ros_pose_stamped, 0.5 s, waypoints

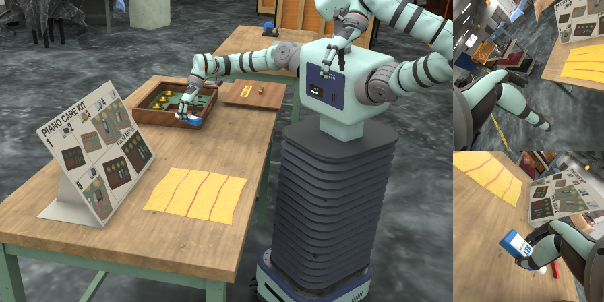R 501 -275 97, 0 0 -100, 93 35 0, 29, tips 13 17 104, 17 58 105, 3 59 105. L 379 268 403, 1 -1 -100, -97 -26 -1, 81, tips 13 10 103, 18 -89 104, 3 -90 105. Base. Camera 1252 1041 725, -51 -73 -45, -83 56 4
right_pose: {position: {x: 0.5005, y: -0.2750, z: 0.0967}, orientation: {x: -0.568, y: -0.823, z: 0.000, w: 0.003}}
right_gripper: {position: 0.0290}
right_thumb: {thumb_x: 0.0128, thumb_y: 0.0168, thumb_z: 0.1042}
right_index: {index_x: 0.0172, index_y: 0.0581, index_z: 0.1049}
right_middle: {middle_x: 0.0029, middle_y: 0.0586, middle_z: 0.1051}
left_pose: {position: {x: 0.3790, y: 0.2680, z: 0.4025}, orientation: {x: 0.794, y: -0.609, z: 0.005, w: 0.000}}
left_gripper: {position: 0.0806}
left_thumb: {thumb_x: 0.0127, thumb_y: 0.0103, thumb_z: 0.1033}
left_index: {index_x: 0.0178, index_y: -0.0890, index_z: 0.1043}
left_middle: {middle_x: 0.0034, middle_y: -0.0895, middle_z: 0.1052}
base: {forward: 0.0000, left: 0.0000, turn_left: 0.000}

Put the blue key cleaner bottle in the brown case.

right_pose: {position: {x: 0.3955, y: -0.4412, z: 0.1104}, orientation: {x: -0.453, y: -0.891, z: 0.001, w: 0.005}}
right_gripper: {position: 0.0141}
right_thumb: {thumb_x: 0.0128, thumb_y: 0.0328, thumb_z: 0.1013}
right_index: {index_x: 0.0169, index_y: 0.0470, index_z: 0.1020}
right_middle: {middle_x: 0.0039, middle_y: 0.0516, middle_z: 0.1031}
left_pose: {position: {x: 0.3788, y: 0.2673, z: 0.4028}, orientation: {x: 0.794, y: -0.609, z: 0.005, w: 0.000}}
base: {forward: 0.0001, left: 0.0001, turn_left: 0.000}
